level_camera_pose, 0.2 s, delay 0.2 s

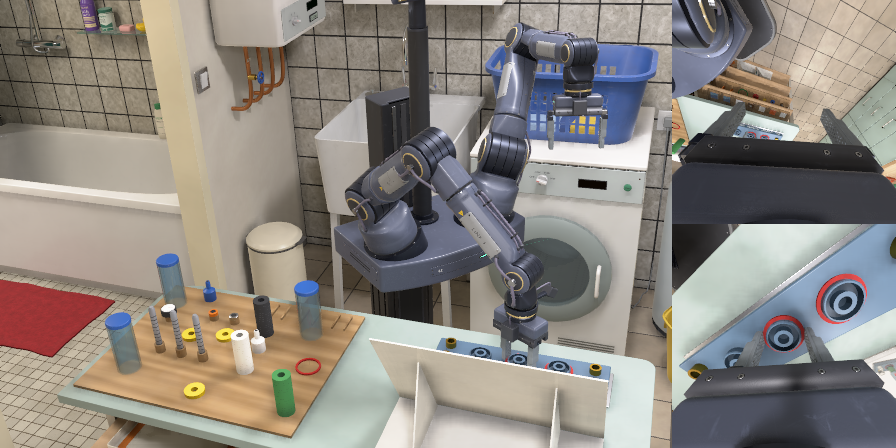R 315 1083 1352, 0 100 0, 63 0 -78, 58. L 539 772 1796, -2 98 -20, 99 0 -12, 110. Base. Camera 1125, -4 47 88, 100 8 0
R579771588500600500563500422058 L635693699498598480599500488110 B500500500

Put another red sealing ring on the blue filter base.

R579771588500600500563500422076
